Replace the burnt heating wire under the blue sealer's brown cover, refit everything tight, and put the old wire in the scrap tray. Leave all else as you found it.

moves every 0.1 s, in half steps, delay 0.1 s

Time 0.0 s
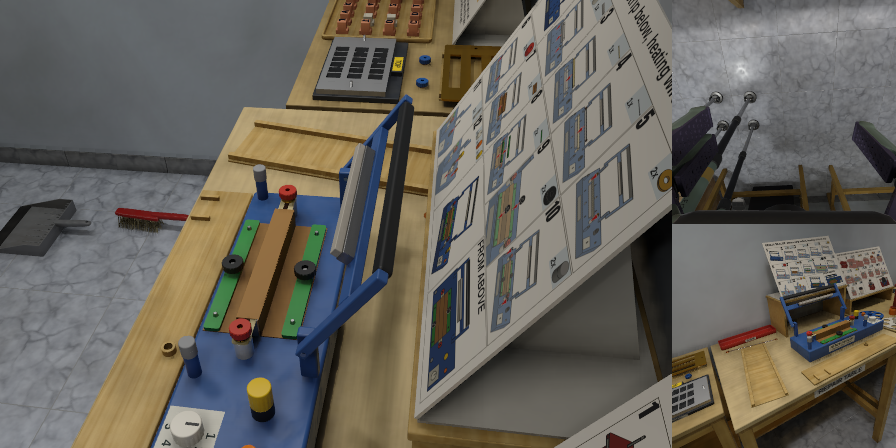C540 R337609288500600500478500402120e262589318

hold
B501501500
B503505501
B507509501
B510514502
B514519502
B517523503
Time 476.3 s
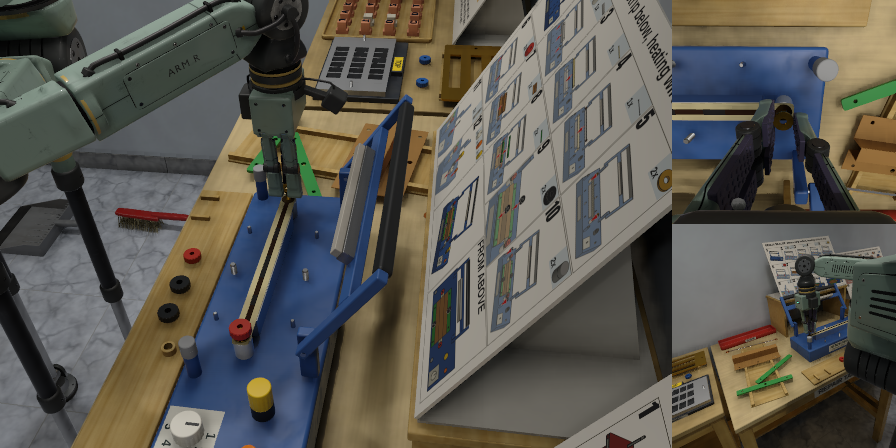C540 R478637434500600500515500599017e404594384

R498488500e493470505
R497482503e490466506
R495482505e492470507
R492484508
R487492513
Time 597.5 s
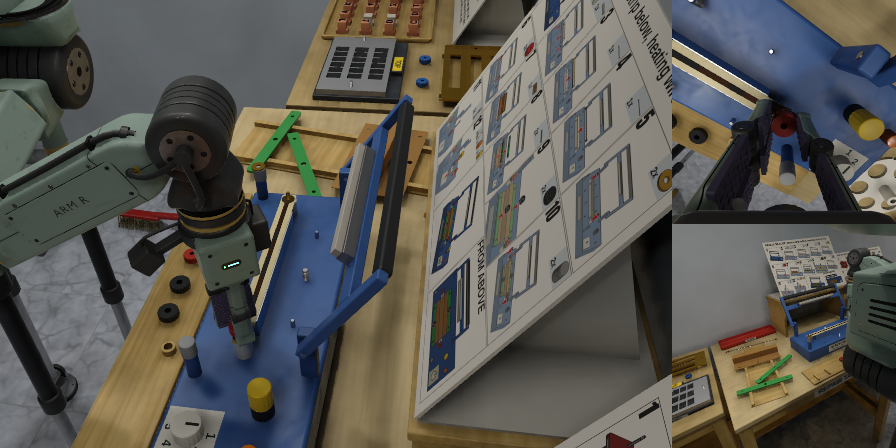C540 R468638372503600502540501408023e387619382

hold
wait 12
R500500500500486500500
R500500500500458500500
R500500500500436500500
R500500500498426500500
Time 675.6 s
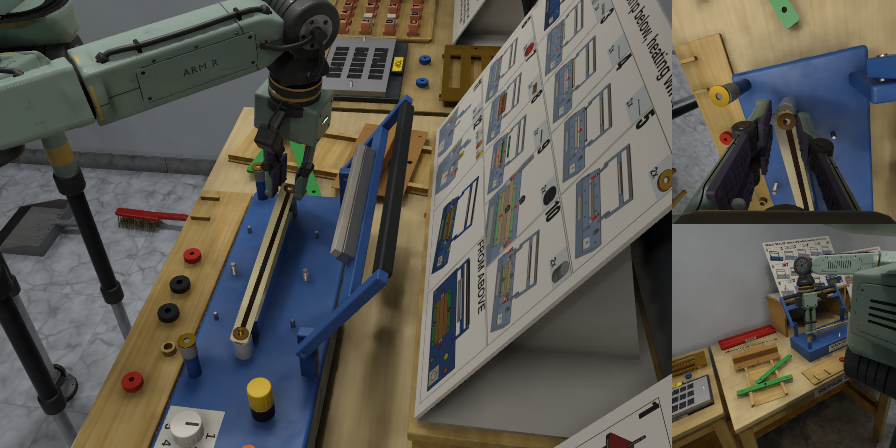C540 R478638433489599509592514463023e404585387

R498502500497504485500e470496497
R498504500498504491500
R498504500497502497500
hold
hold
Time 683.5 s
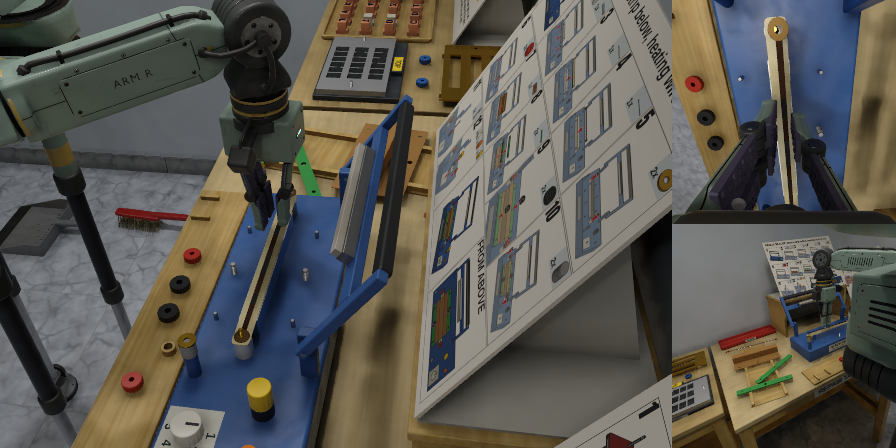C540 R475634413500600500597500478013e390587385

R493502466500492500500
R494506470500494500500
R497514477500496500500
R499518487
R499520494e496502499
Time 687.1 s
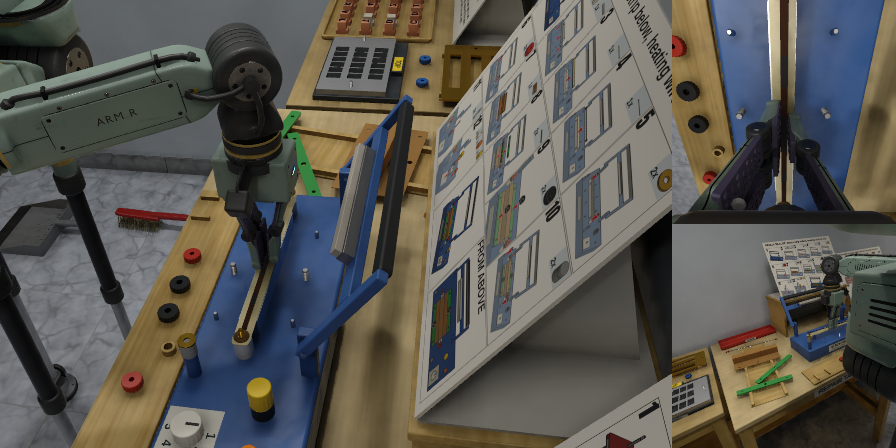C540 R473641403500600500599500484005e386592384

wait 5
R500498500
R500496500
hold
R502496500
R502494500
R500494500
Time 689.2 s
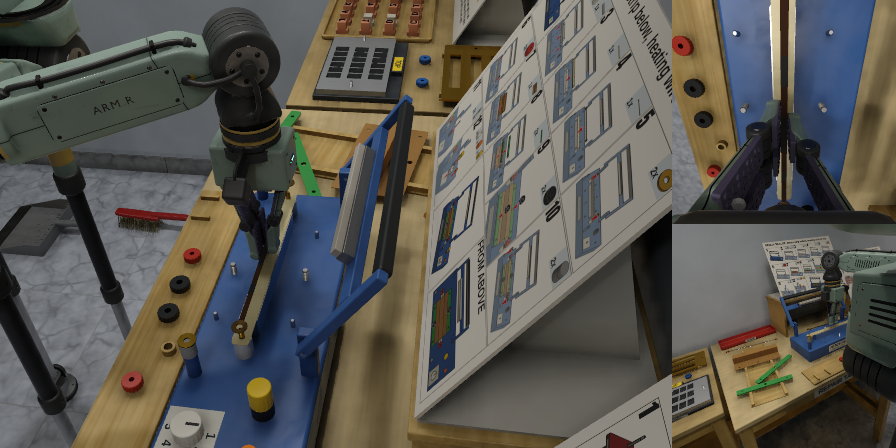C540 R473637403500600500599500484005e386591384

hold
hold
R500490500
R500478500
R502468500e503478507
R503466503
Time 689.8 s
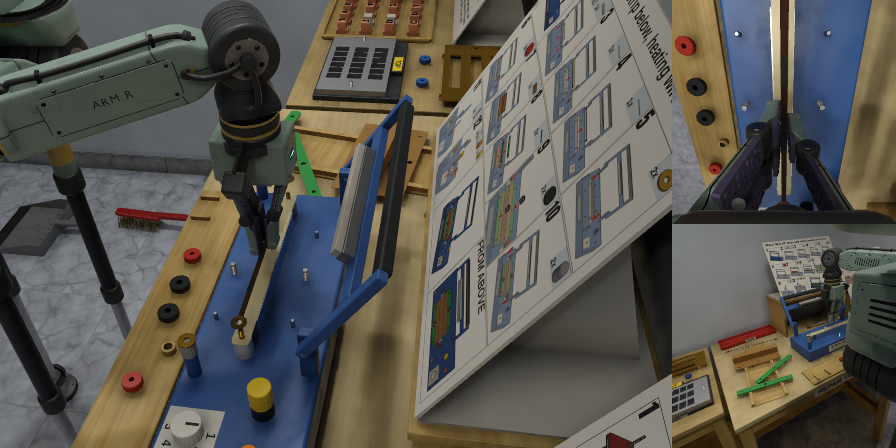C540 R473634403500600500599500484005e386590384

R504466511
R504472521
R503480531
R503490542
R505498544e513486505
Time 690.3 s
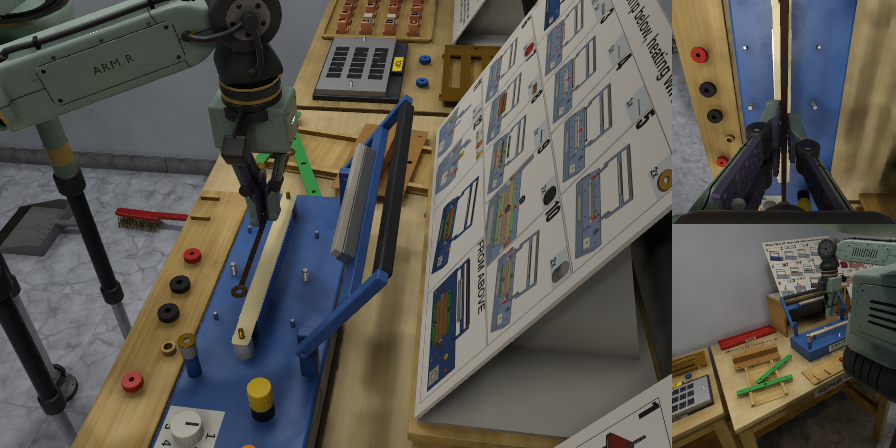C540 R474626408500600500599500484005e389585386

R507502544
R506502548
R505500550
R507500551e521488507
R507502553500498500500
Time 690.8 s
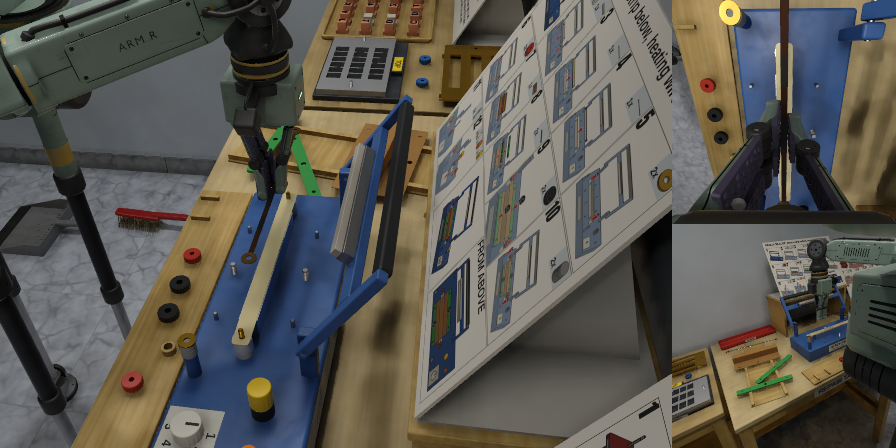C540 R475626420500600500599500484005e394582387

R510500556
R512498558e535484510
R511498562
R509500563
R507500563e534484514
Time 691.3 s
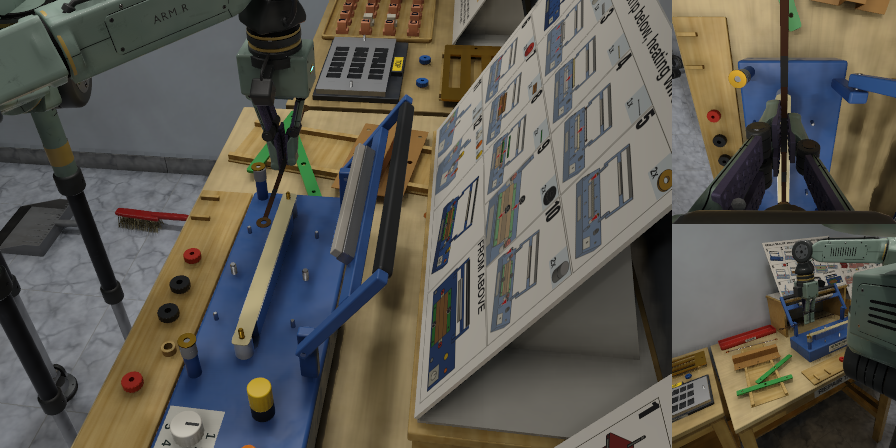C540 R478626436500600499599500485005e402578390

R507498563e541498509
R509498563e554516508
R511500564
R511498562
R507496561
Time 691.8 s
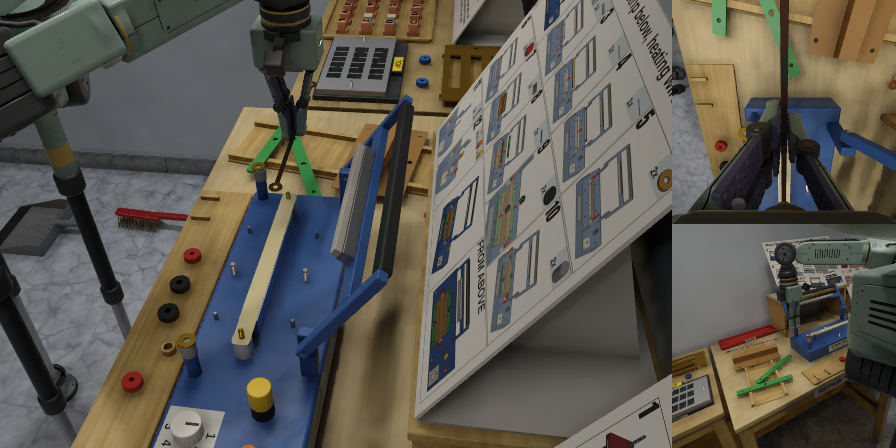C540 R480626454500600500599500485005e415578393

R507500559e552512516
R509502559e558518517
R511502560
R514502558
R521502554
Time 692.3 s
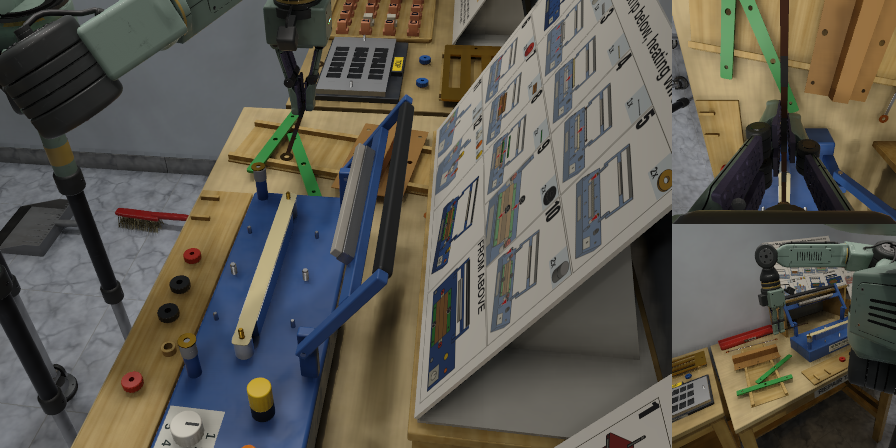C540 R483626470499600500599500485005e429578399

R532502548
R542500540e541492536
R551500528
R556500516
R554500506
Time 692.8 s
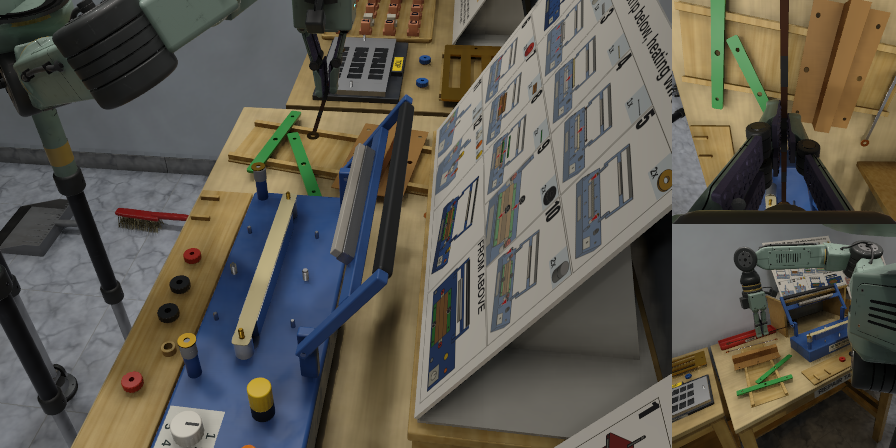C540 R493626482499600500599501485005e442576409

R553500499e522500521
R552502497
R550500497
R550500495
R548498494
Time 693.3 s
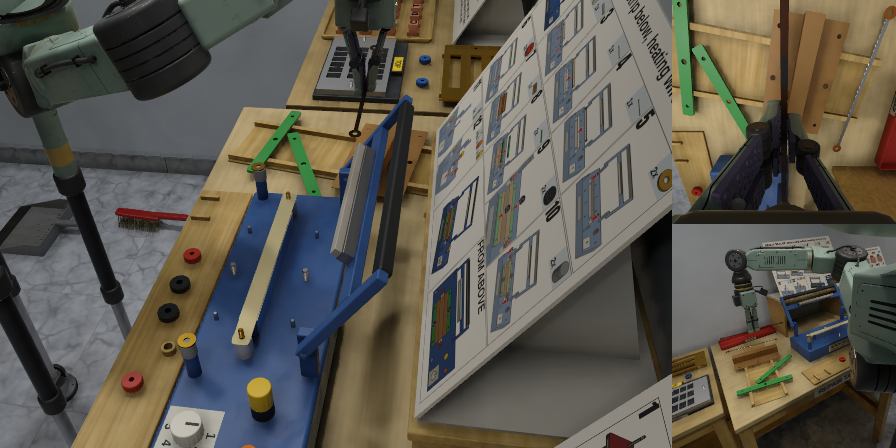C540 R507626483499600500599501485005e449578415

R544498493e516500520
R543498493
R541498493500498498500
R537500492
R534500493
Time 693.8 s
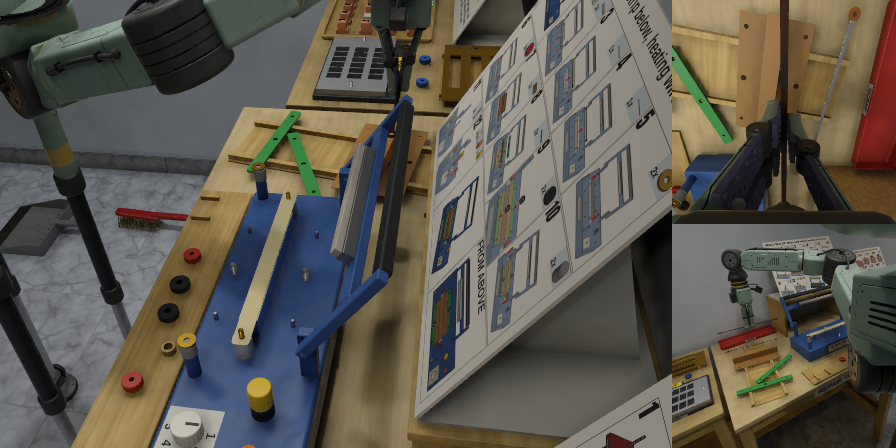C540 R520625481499600500599501485005e454580420

R529500496
R525500497
R515500497e504494509
hold
hold
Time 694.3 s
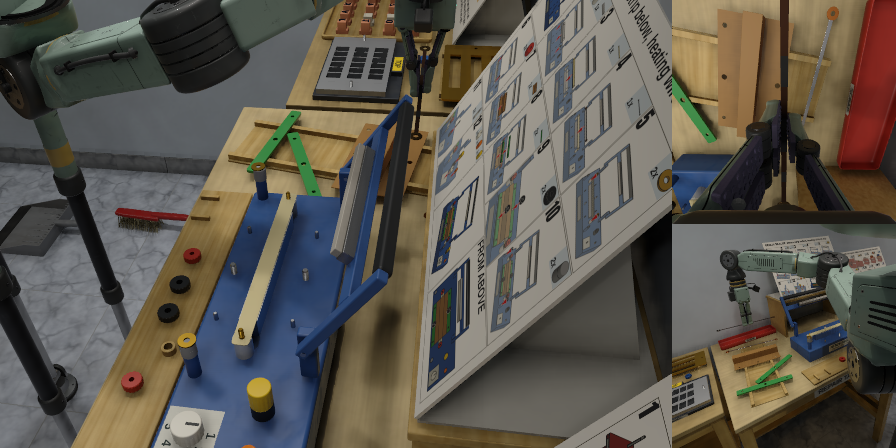C540 R527626479499600500599501485005e458581424

hold
R513504497
R524508491
R531510488498500500500
R536510485
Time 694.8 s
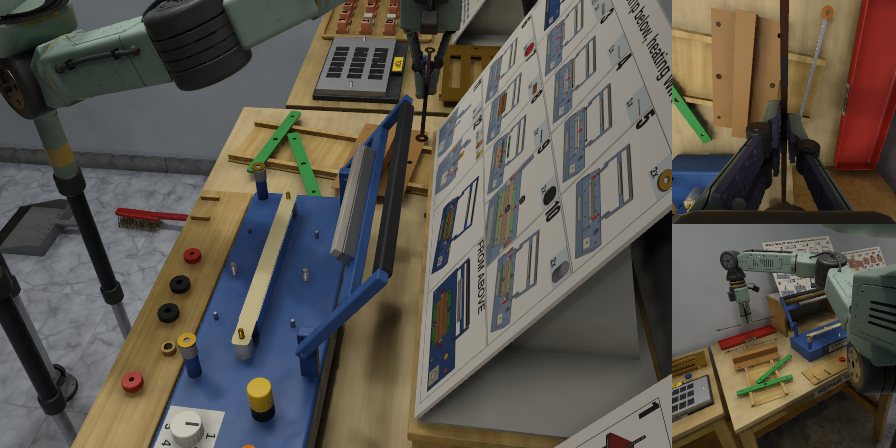C540 R530626479500600500599500486005e459581425

R544512487
R548514488
R550514486e520508529
R551514485
R552514485
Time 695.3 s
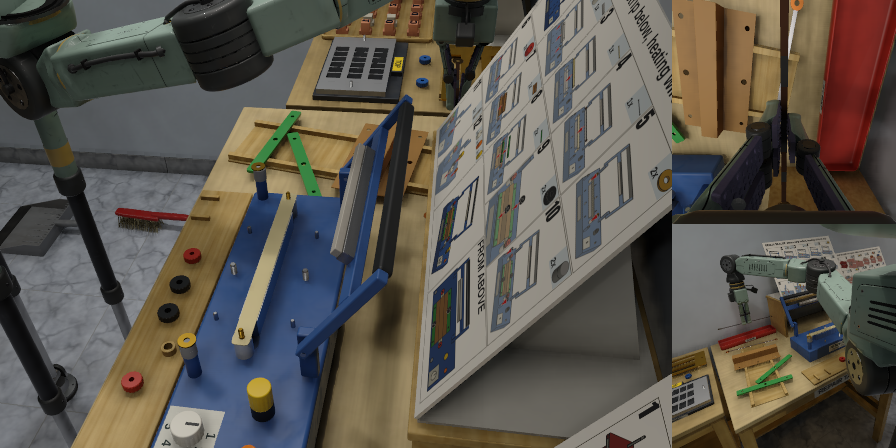C540 R542630475499600499599501486005e464585432

R552516485
R553516483
R555516483
R552520485
R550524486
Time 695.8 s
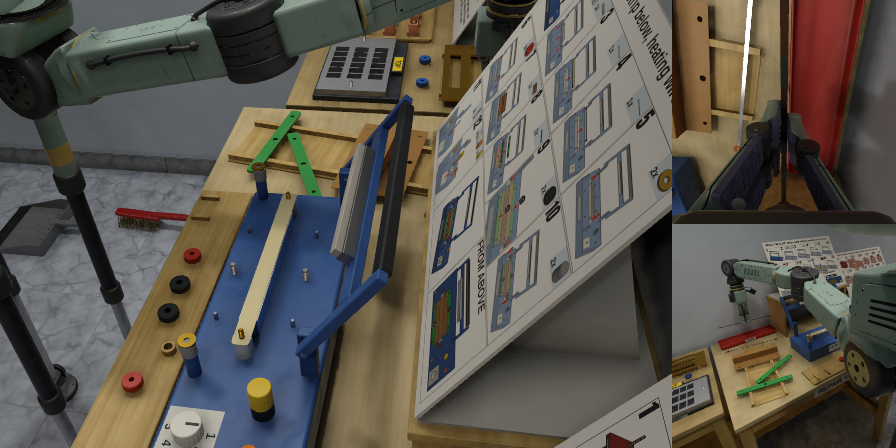C540 R556634470499600500599501486005e471590445

R537534490
R522540495
R511542496
R504538501
R498534502
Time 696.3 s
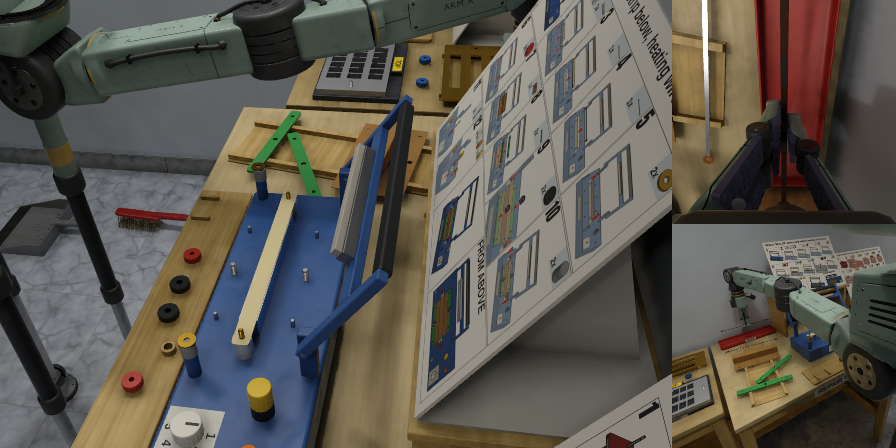C540 R564643468500600499599500486005e476596457

R496528499e497506477
R498516498
hold
hold
R500500500
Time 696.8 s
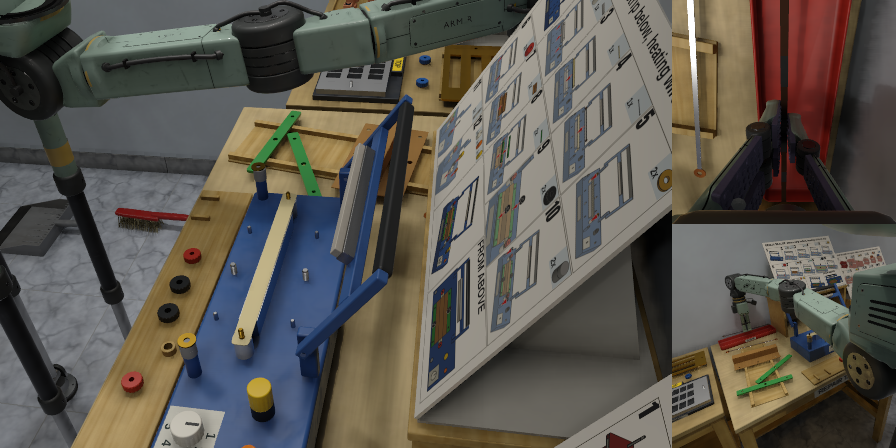C540 R564649468500600499599500486005e475598453

hold
R500504500
R502508500
R502510498
R502510500500502500500
R500512500
R500512500
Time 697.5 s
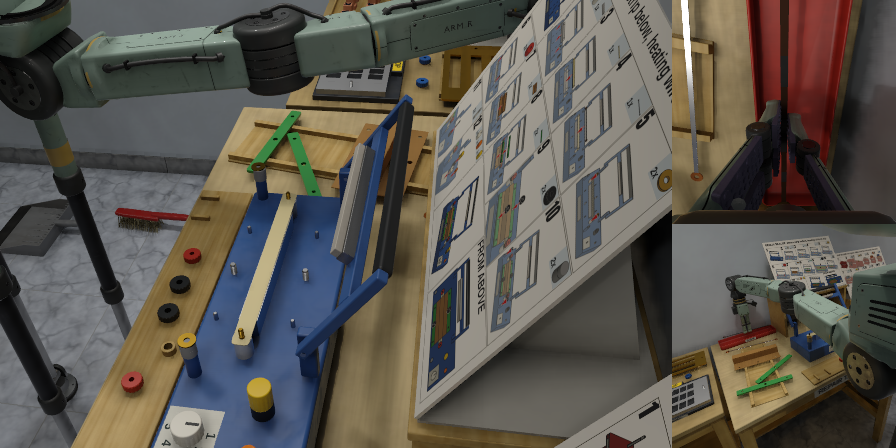C540 R564651468500600499599500485005e476599453

R500512498
R500512498502500500500
R500512500
R502512500
R502512500
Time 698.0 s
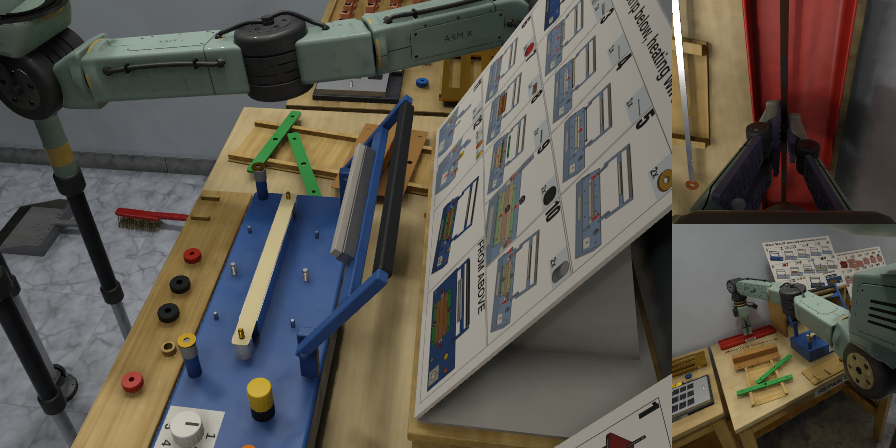C540 R564655468500600500599500485005e476601452

R502512500
R502510498
R502510500
R502512500
R500512502
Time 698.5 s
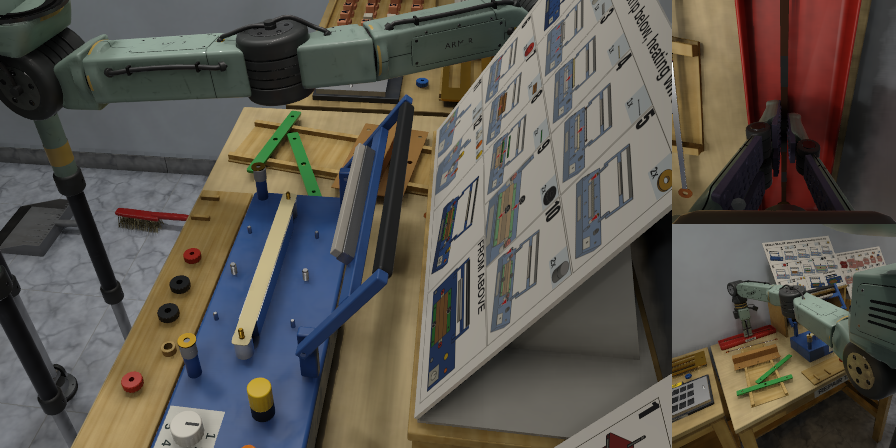C540 R565658468500600500599500485005e476603453

R500510502
R500508500
R500510500
R502508500
hold
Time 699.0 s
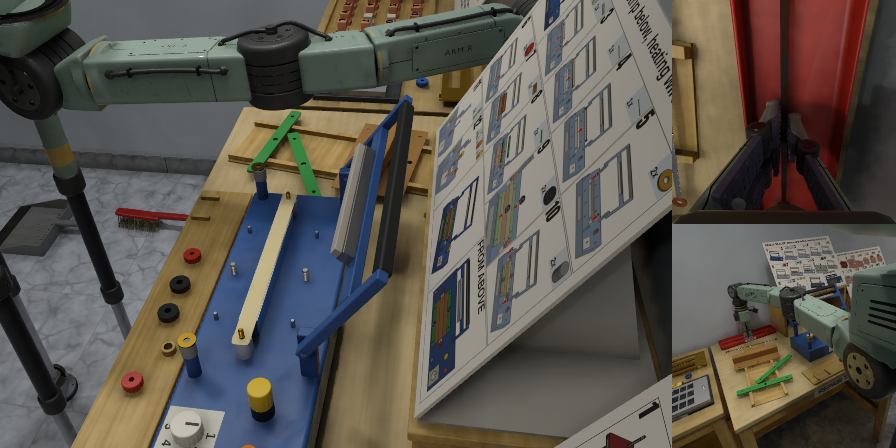C540 R565661468500600500599500485005e476605452

hold
hold
R500500500500500500514
R500500500500500500512
hold
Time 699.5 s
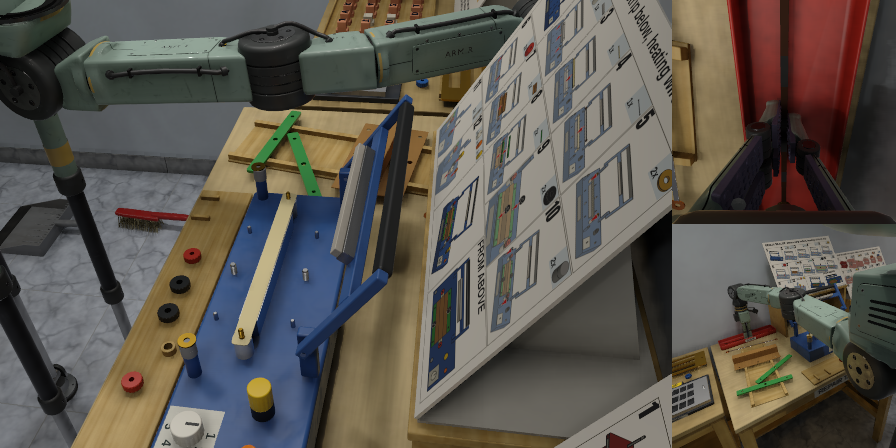C540 R565661468500600500599500485006e476605453

hold
hold
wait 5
R498492498
R498480498
R500474498
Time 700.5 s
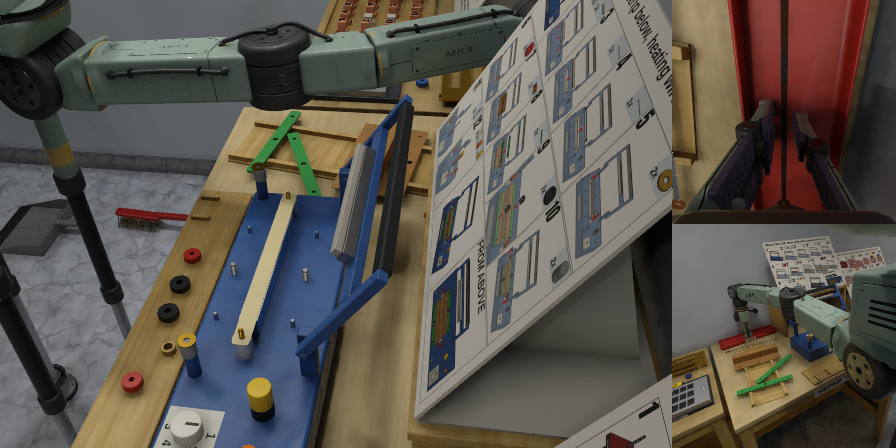C540 R565661468500600500599500485018e476604452

R500470500
R500468502
R497466503
R487470505500502500500
R478474507500506500500e486474460
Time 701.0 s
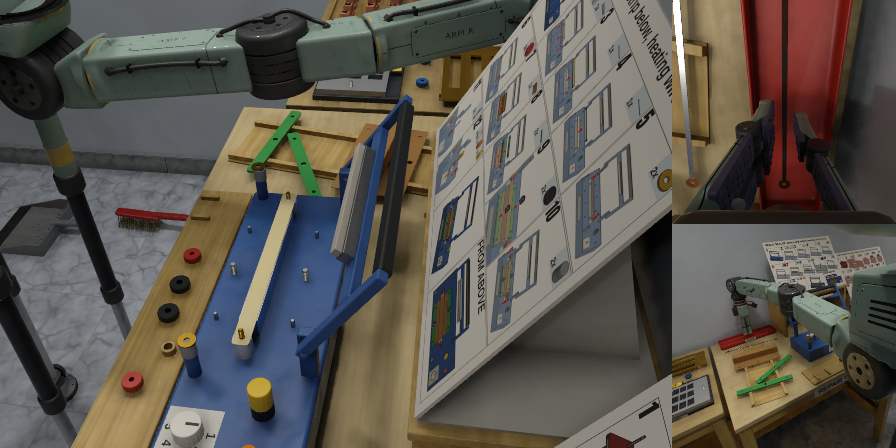C540 R565652468500600500599500485018e476601454

R468482507500506500500
R459490511500506500500
R455498510502508502500
R455500509502508502500
R456498507502508500500
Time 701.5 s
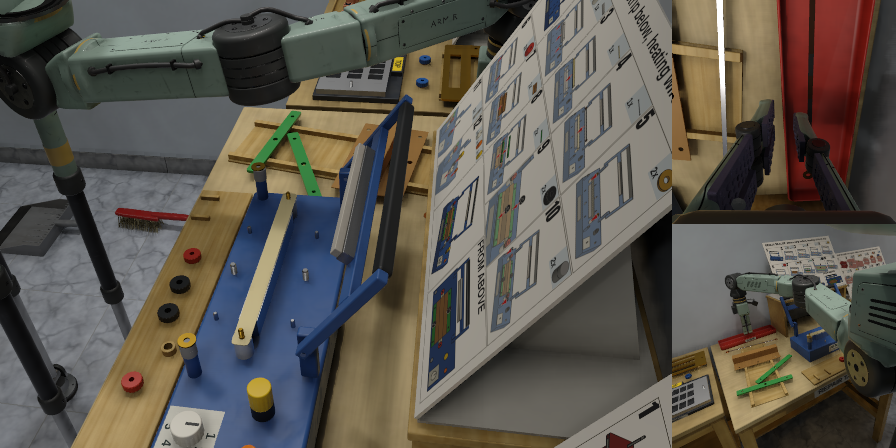C540 R555648471500600500598500479018e471596439

R456498507502508500500e478488458
R457498509502508502500
R459500509500508502500
R463504508500506502500
R468510507502506502500
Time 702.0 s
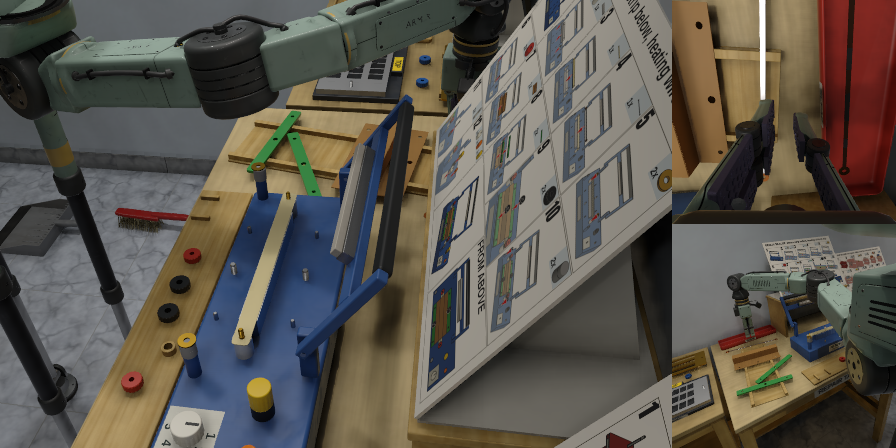C540 R544648473501600500596499472018e465593428

R479518504
R490524500500504500500
R498526500500502500500e499504496
R500522502
R500512500
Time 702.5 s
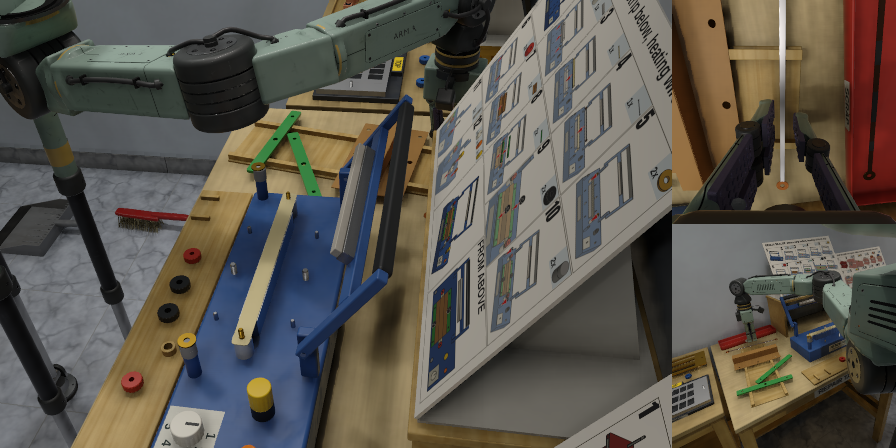C540 R539653474500600500595500468018e463595424

hold
hold
hold
hold
R500504502
R500510502
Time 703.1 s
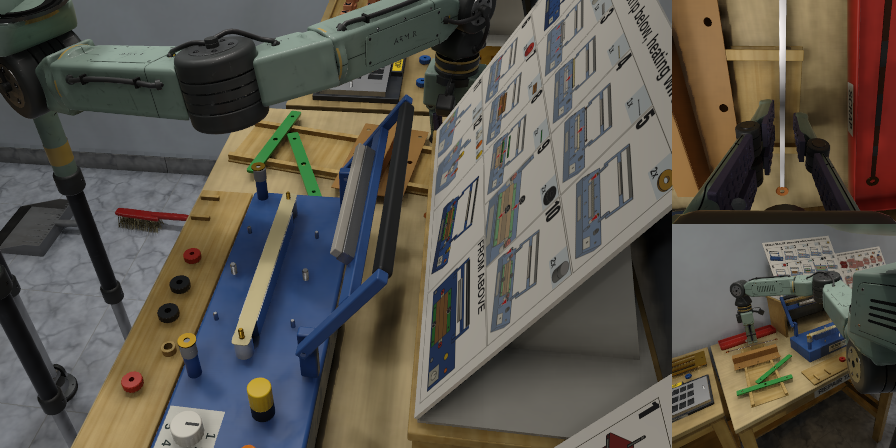C540 R539655474500600500595500468018e463595424

R500512502
R500512502
R500512502
R500510502
R498510502
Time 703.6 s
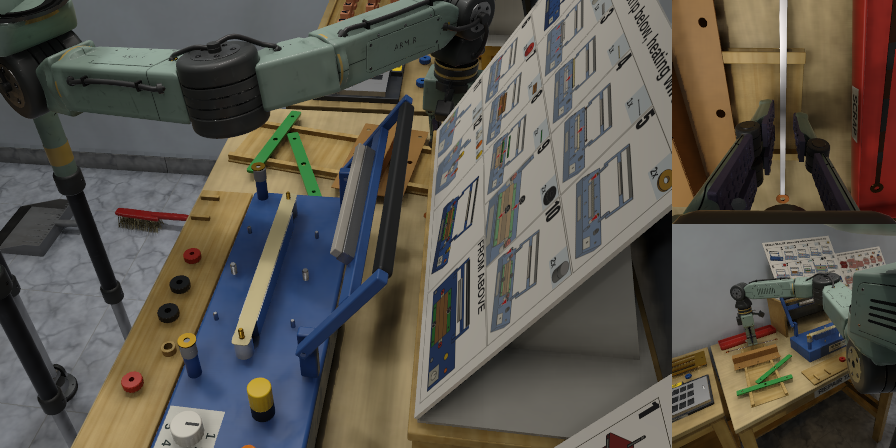C540 R539658474500600500595500468018e463597424

R498510502
R500510500
R502508500
hold
R500502500
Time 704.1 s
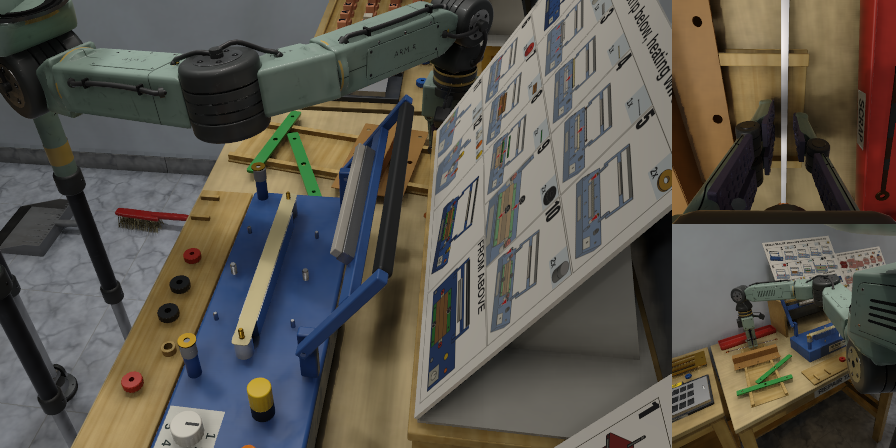C540 R539660474500600500595500468018e464598424

hold
hold
R500500500500500500482
hold
hold
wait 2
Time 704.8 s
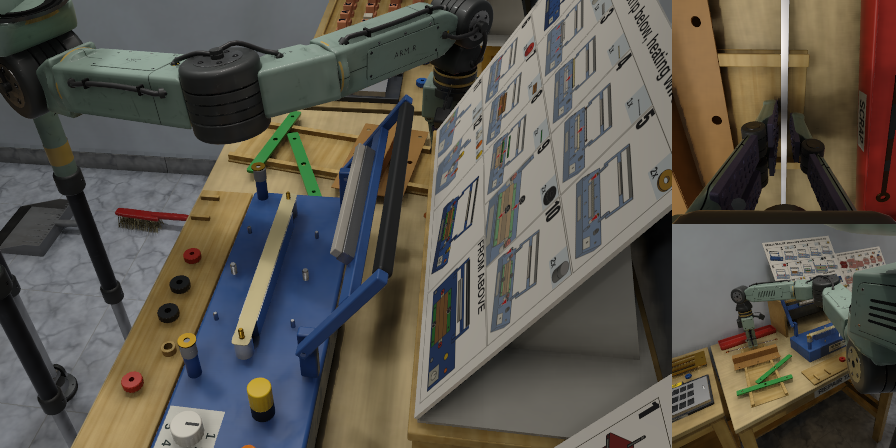C540 R539660474500600500595500468007e464599424

hold
hold
hold
hold
hold
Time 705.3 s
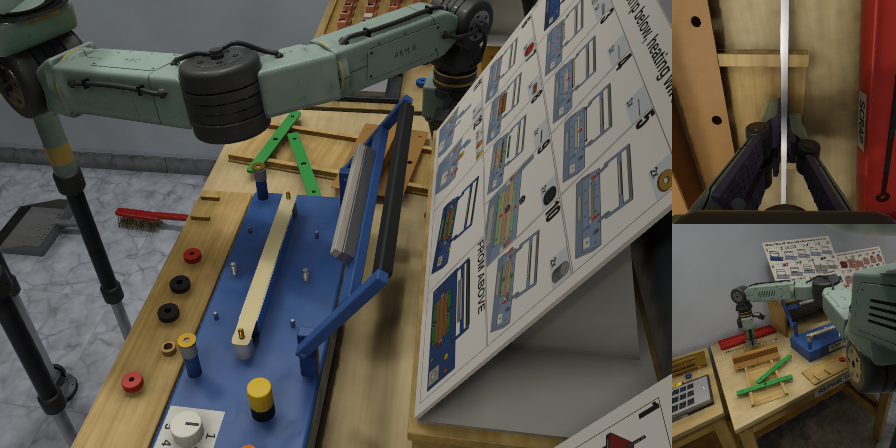C540 R539660474500600500595500468005e464599424

hold
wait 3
R498492500
R498486500
R500480500
R502478500
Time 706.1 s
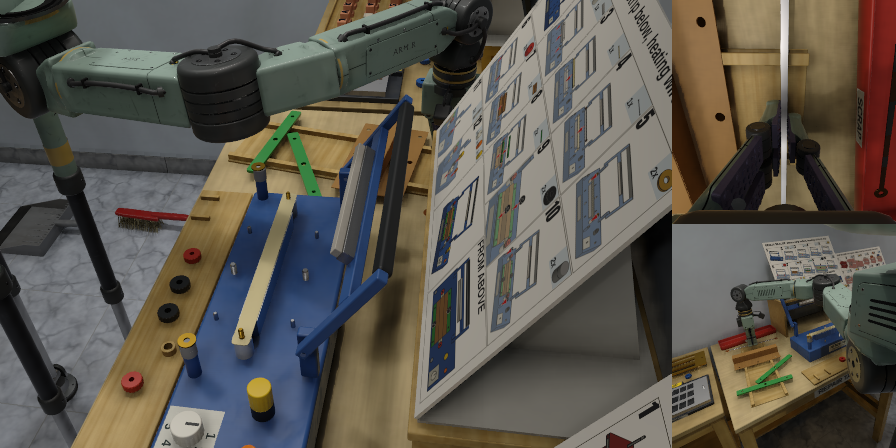C540 R538658474500600500595500468005e463598424

R502476500
R500476500e499482504
R498476500
R498478498
R500482498
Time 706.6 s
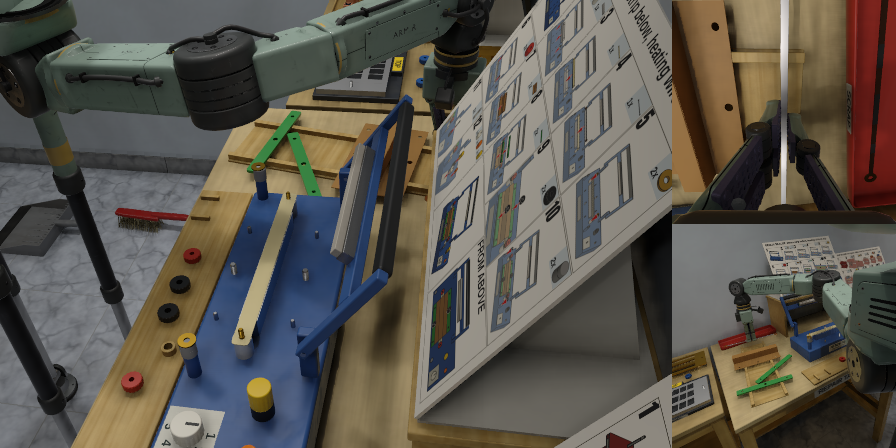C540 R538652474500600500595500468005e463594424

R500484500
R500490502
hold
hold
R491494502
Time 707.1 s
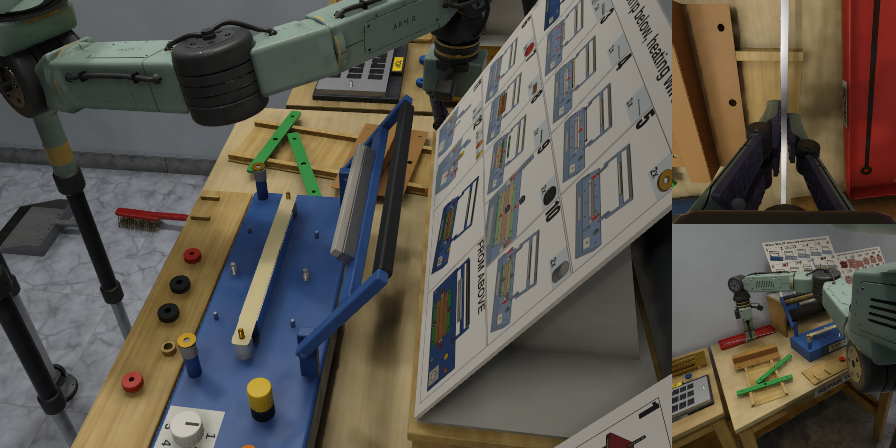C540 R538649474500600500595500468005e463593425

R484488507
R480484508
R477484509
R476482509
R474478509e487480493
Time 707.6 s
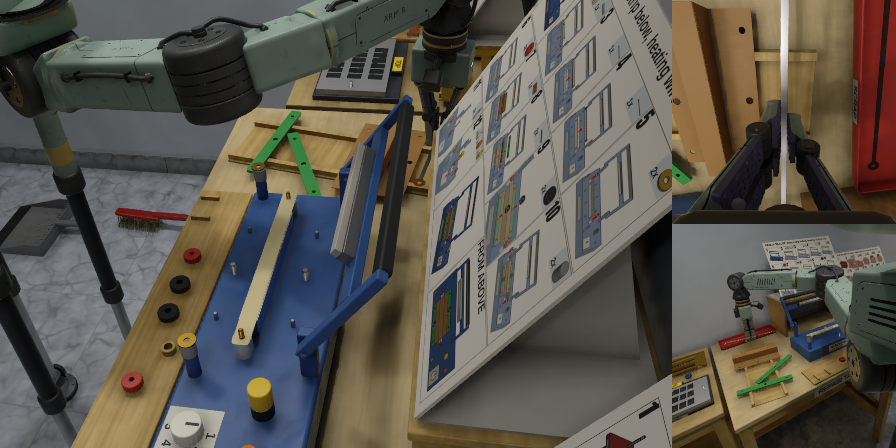C540 R533646476500600500595500468005e461591423

R471476510500498502500
R471476510500496502500
R467476509500496500500
R463478508500496500500
R461478508
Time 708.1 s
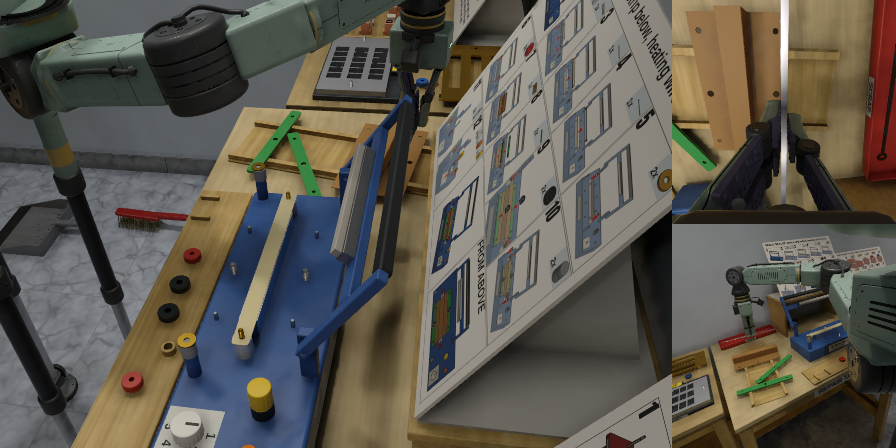C540 R525639479500600500596500471005e458587420

R464482506500496502500e484484488
R462486506
R456488505500496502500
R452488504500496500500
R450488503502496500500e476486478
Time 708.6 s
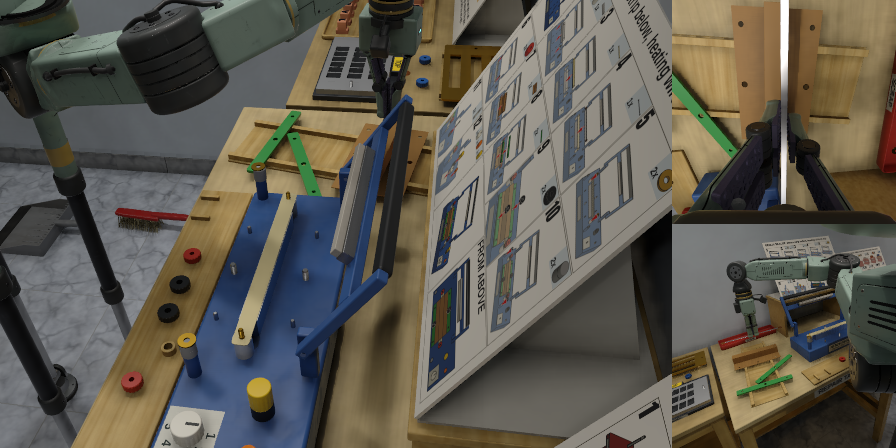C540 R514635481500600499597500474005e453583416

R448490503502496502500
R451490501500496502500
R451490499500496502500
R449486499500496502500e471490481
R446490494500494500500
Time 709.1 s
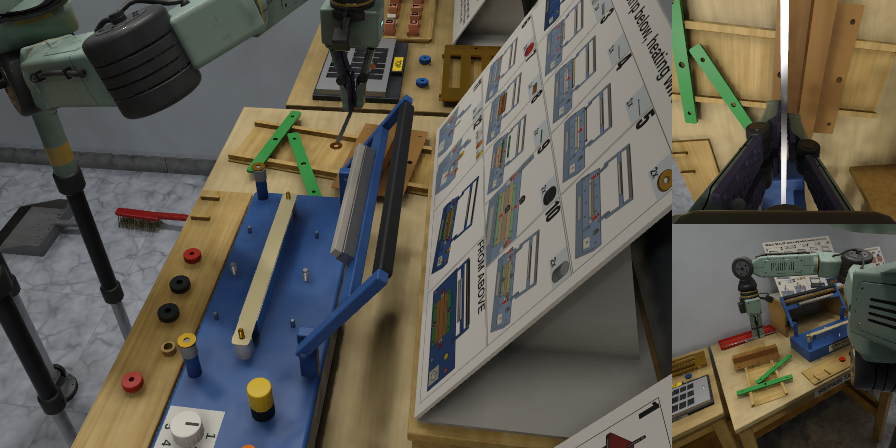C540 R500632481500600500597500478005e446581410

R447494488
R449494479502496502500
R456496468500496502500e460498469
R464496459500494502500
R471494455
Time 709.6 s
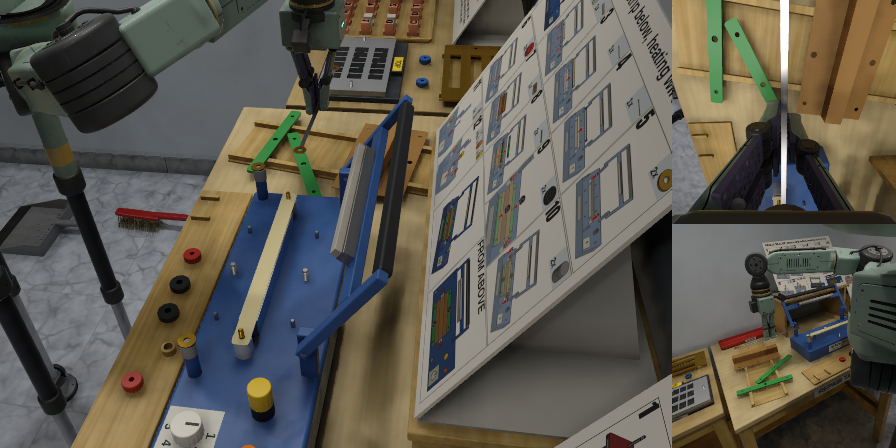C540 R486630475501600500598499482005e436580403

R478496450500496502500
R483500445e455510472
R488500444
R490500444
R492500445
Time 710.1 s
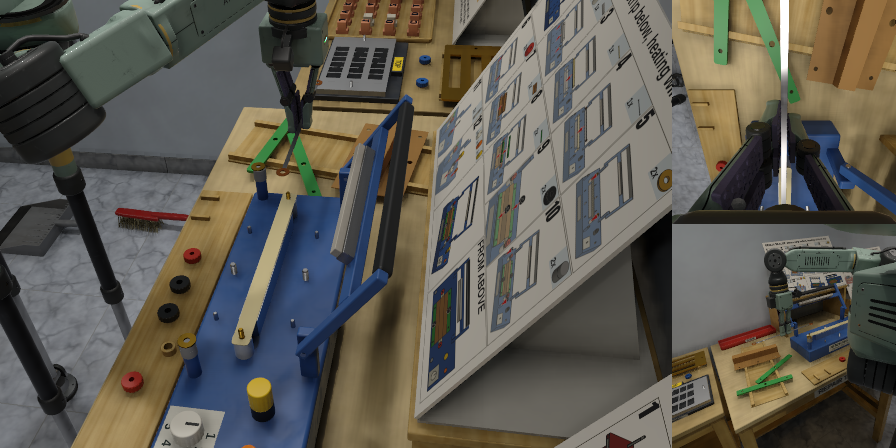C540 R481629461500600500599500484005e424583394

R492502443e457510480
R493502441
R491502439
R492500443
R493500447e462506487
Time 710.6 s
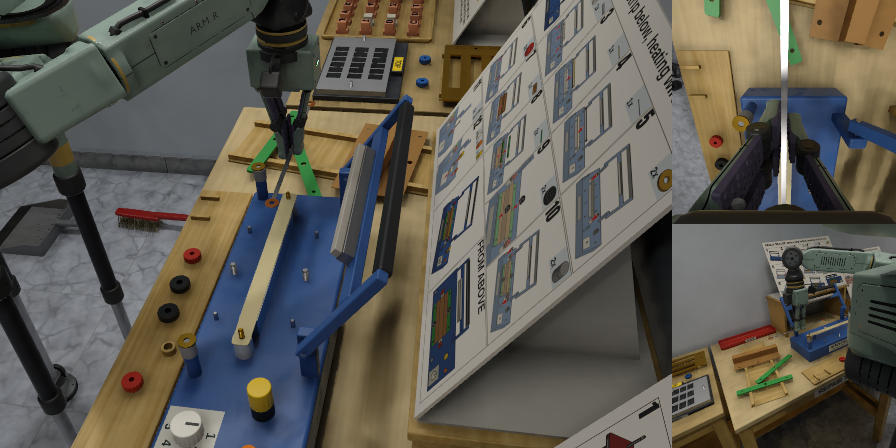C540 R479630444500600500599500484005e412588388

R493500447e455488492
R491500447e451478497
R493500449
R496500452e468502495
R495502450
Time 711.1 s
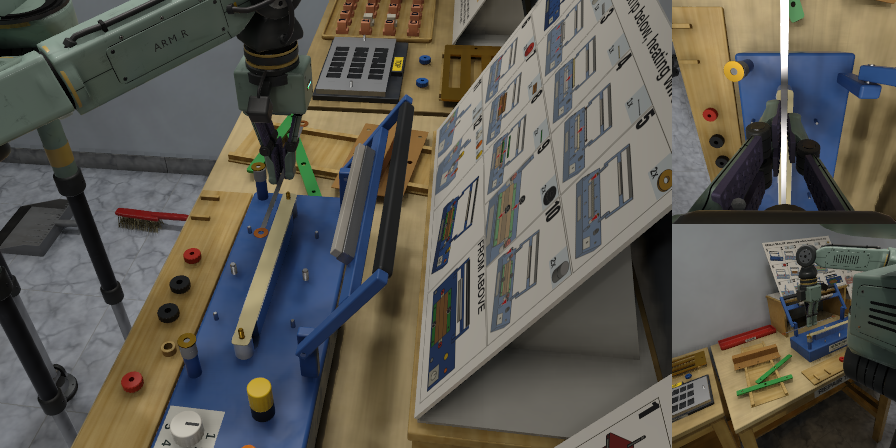C540 R477630430500600500599500485005e401587386

R493502449
R492502453
R493500457e477504495
R493502459
R494504462
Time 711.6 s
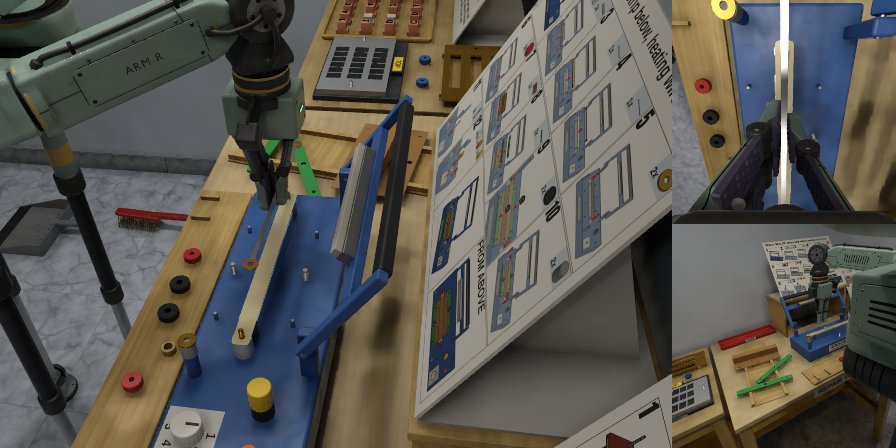C540 R475630418500600500599500484005e394589385

R495506460e475490503
R494506462e472472508
R495506466
R497508469
R496512471e486506497
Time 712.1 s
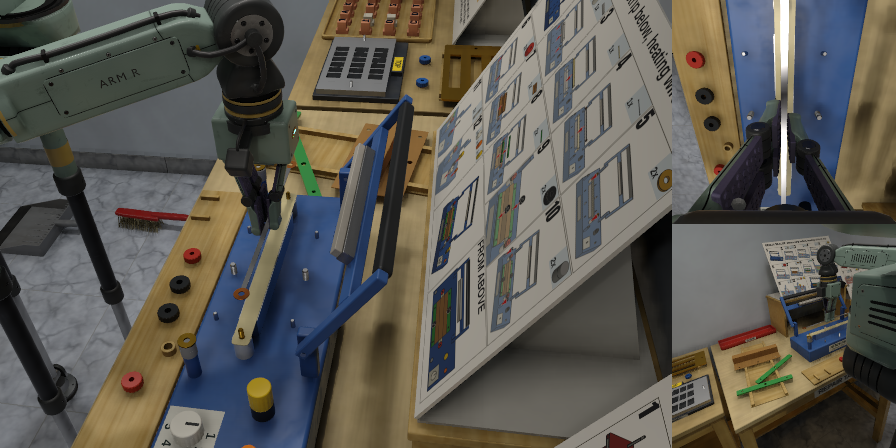C540 R474632407500600500599500484005e388587385

R497514477
R497520487
R499524496
R500514500
hold
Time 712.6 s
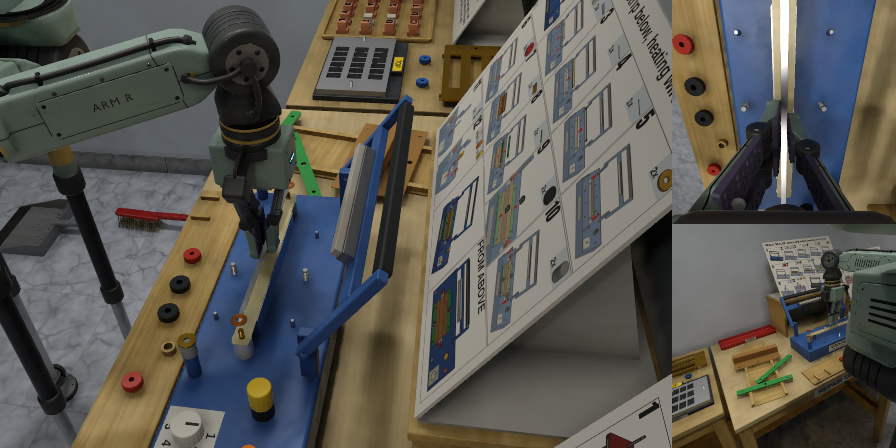C540 R473637403500600500599500484005e386590384

hold
R498502500
R498504498
R498504498
R498504498500498500500
R498504498
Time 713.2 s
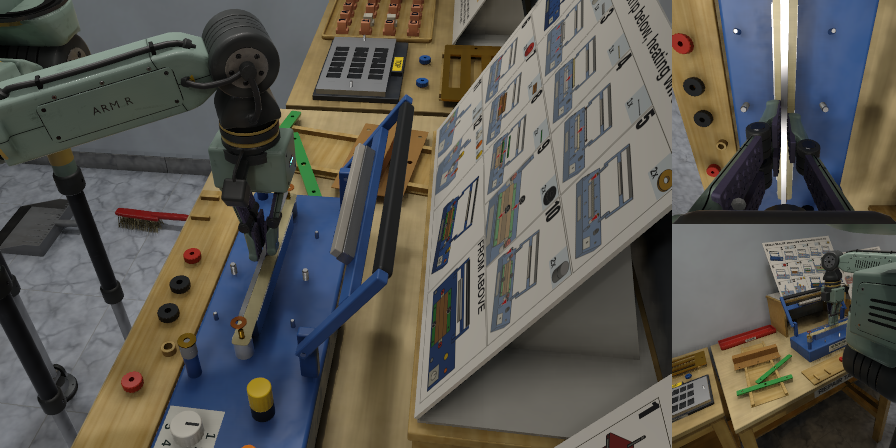C540 R473637403500600500599500484005e386591384

hold
R500502500
hold
hold
hold
